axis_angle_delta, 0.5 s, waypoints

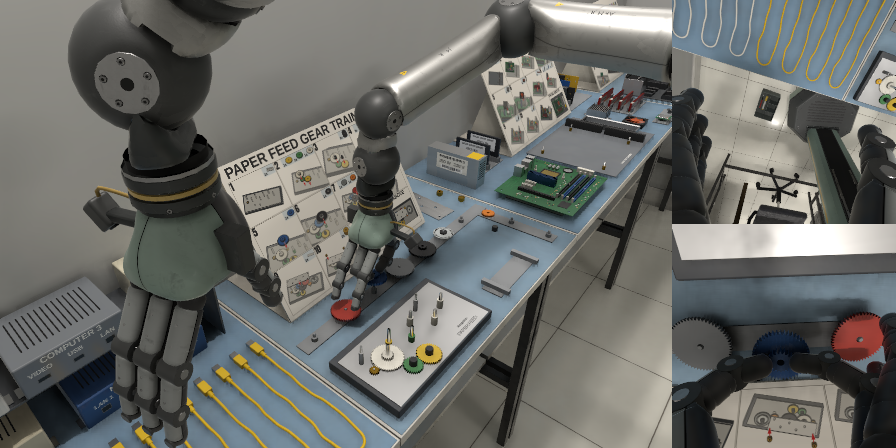R 546 -99 845, 1 4 -100, 19 98 4, 13, tips 0 -18 129, 23 84 142, 0 12 131, -23 82 143. L 474 341 1121, 0 0 -100, 0 -100 0, 126, tips 0 76 145, 23 -74 147, 0 -74 147, -23 -74 147. Base. Camera 233 533 1426, 44 -71 -55, -87 -49 -5

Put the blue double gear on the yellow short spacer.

right position: -0.1 0.2 0.8; gripper: 0.0; thumb: 0.0 0.4 -0.2; index: 0.0 -0.1 0.0; middle: 0.0 -0.6 -0.2; ring: 0.0 0.0 0.0
left position: 0.0 0.0 0.0
base: 0.0 0.0 0.0
